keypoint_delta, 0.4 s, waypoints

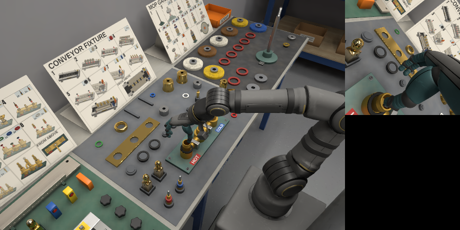R 18 669 544, 0 100 0, -90 0 43, 55, tips 13 6 105, 20 73 105, 6 73 106. Base. Camera 779, 0 72 69, 100 1 0

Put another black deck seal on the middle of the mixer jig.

R387558492508500510491500489t500500500i500500500m500500500 B500500500
